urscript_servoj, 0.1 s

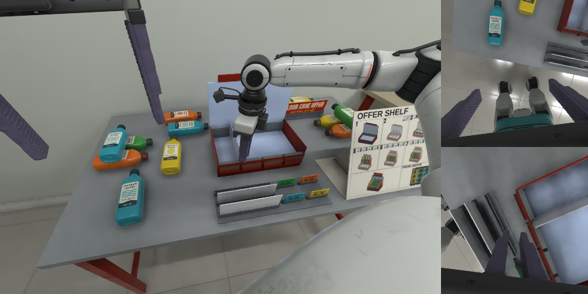R joints 106 61 -108 108 96 -83 8, 438 -300 149, 1 0 -100, 61 -79 0, 20. L joints 126 10 -85 82 125 -105 78, 373 -1 412, 0 0 -100, 0 -100 0, 128. Torso joints 352. Base. Head -30 43. Camera 142 -41 546, 63 -37 -68, -50 -87 0
servoj([1.8516, 1.0573, -1.8843, 1.8874, 1.6757, -1.4567, 0.1452]) # right
rq_move(215) # right
servoj([2.2065, 0.1776, -1.4779, 1.4261, 2.1803, -1.8353, 1.3622]) # left
rq_move(0) # left
set_torso([0.352])
set_base([0.000, 0.000, 0.0000])
set_head([-0.5242, 0.7519])

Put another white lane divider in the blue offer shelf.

servoj([1.8529, 1.0812, -1.8748, 1.9772, 1.6646, -1.4700, 0.0563]) # right
set_head([-0.5253, 0.7517])
